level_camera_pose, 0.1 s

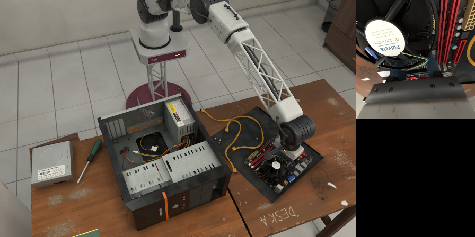R 419 1011 639, 0 100 0, -62 0 78, 45. Camera 1034, 0 76 64, 100 0 0
R605753410500600500438500578045

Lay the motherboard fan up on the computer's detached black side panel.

R605753410500600500438500578058
